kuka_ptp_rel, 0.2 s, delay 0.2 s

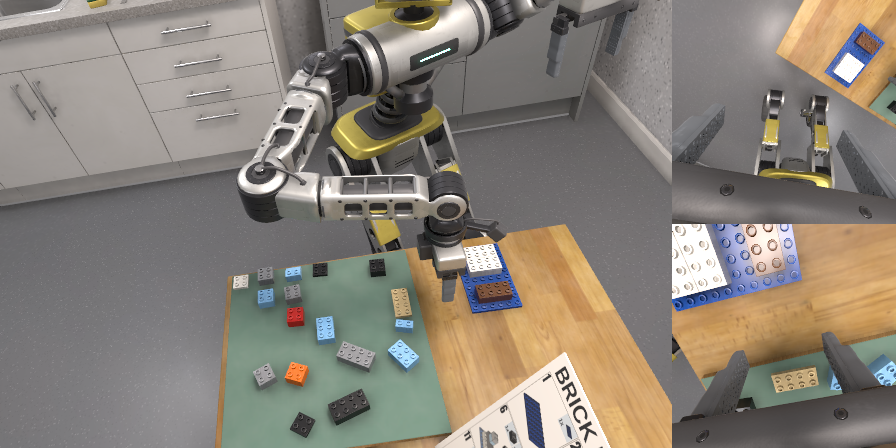R joints 83 51 -89 109 -96 88 -7, 425 -208 81, 1 0 -100, 91 -42 1, 72. L joints 131 30 -91 93 -53 106 -117, 370 105 386, 0 0 -100, -9 -100 0, 110. Torso joints 323. Base. Camera 851 -563 823, -65 25 -72, 48 87 -13

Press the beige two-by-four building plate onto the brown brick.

R: PTP_REL {A1 -1.06, A2 4.51, A3 -0.14, A4 1.74, A5 -0.75, A6 -0.99, A7 -2.69}
